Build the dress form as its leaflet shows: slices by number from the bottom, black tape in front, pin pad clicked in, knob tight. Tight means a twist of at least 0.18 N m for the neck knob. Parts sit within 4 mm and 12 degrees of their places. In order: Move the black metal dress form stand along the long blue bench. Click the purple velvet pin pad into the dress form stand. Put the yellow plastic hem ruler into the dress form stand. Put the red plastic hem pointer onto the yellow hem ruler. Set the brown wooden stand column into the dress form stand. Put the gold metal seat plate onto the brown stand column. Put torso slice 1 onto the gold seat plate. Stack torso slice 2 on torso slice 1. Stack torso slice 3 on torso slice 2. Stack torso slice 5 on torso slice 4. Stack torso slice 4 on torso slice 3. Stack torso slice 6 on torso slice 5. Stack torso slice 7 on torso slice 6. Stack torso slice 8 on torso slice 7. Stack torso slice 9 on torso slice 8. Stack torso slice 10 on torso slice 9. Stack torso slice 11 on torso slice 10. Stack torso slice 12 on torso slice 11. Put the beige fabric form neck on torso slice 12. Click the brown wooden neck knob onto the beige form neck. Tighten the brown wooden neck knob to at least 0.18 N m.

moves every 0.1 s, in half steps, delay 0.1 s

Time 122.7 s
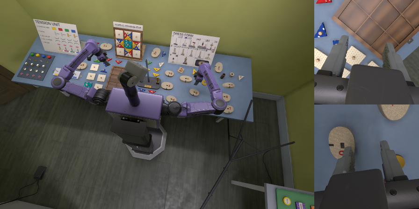C569 R586809425491600501518500598045e598742342 L394775453524597510536500407058e336734379

R648526489
R647524487500498493500
R647524487e498510518 Le500498500
R647522487500498493500
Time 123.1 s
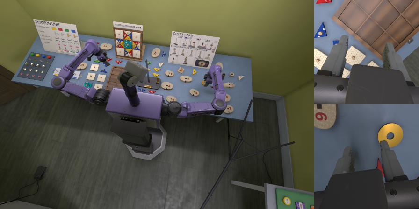C569 R609813423493600501517500598045e598742341 L394774453524597510536500407058e336734379

R645522487
R630520487
R608518490499500496500
R571512494
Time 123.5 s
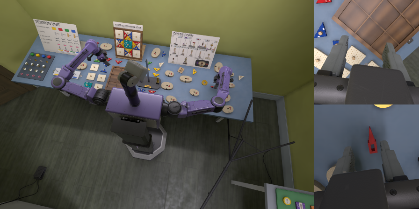C569 R630817421495600501517500599045e598744346 L394775453524597510536500407058e336733379

R540506499
hold
hold
hold
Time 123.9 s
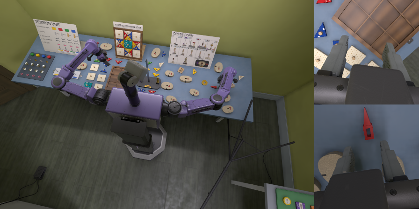C569 R637818421496600500517500599045e597744351 L394775453524597510536500407058e336733379

R498500501
R497504502
R490520507
R481540511
R478554513
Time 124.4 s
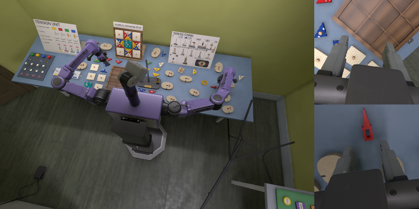C569 R637819421496600500517500599045e597744351 L394774453524597510536500407058e336733379

R481560511
R489558508
R495552503502500499500
R497536502
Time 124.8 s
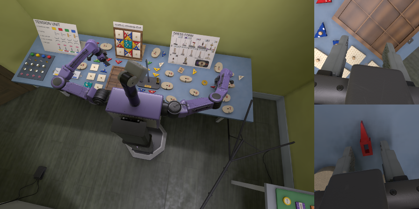C569 R634827423496600500517500599045e596746354 L394775453524597510536500407058e336733379

hold
hold
hold
hold
R500500500500500500460
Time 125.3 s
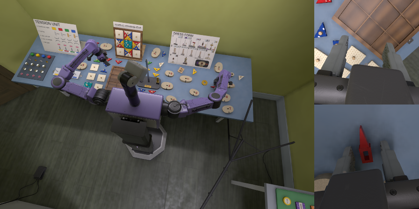C569 R634832423497600501517500599045e596748355 L394775453524597510536500407058e336733379

R500500500500500500460
R500500500500500500460
hold
hold
